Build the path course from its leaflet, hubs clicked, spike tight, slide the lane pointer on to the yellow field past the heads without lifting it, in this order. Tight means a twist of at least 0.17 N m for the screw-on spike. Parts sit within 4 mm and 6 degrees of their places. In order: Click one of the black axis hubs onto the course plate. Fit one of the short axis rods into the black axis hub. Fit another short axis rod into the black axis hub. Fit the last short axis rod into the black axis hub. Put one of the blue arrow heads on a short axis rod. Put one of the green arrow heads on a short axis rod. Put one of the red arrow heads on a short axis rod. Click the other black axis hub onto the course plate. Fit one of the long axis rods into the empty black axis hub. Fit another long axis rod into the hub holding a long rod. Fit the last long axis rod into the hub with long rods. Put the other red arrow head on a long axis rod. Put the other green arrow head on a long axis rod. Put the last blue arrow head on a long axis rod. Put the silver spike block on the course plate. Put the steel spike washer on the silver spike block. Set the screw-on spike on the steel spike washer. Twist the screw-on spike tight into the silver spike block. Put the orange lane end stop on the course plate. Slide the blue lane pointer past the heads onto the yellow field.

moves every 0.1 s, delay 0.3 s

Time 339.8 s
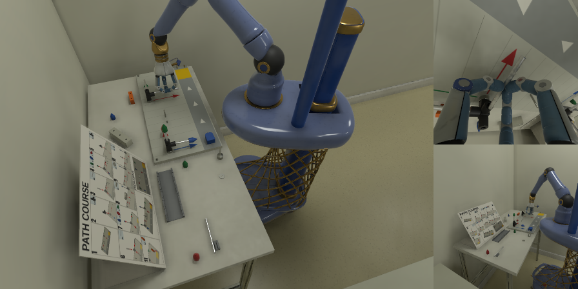C550 R443703503503596474529474408001t500488631i506505632m496505632e495584498

R500502502
R499501501
R499500499
R498499499
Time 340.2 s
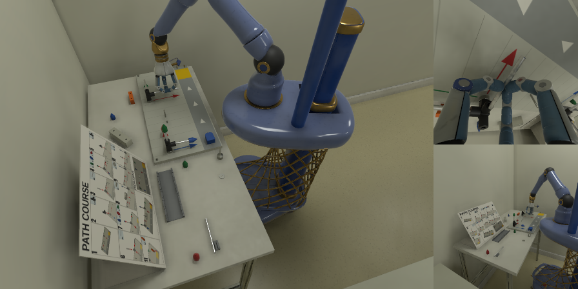C550 R443703504502596474529474408001t500488631i506505632m496505632e495584498

R498499499
R498499499
hold
R499500500
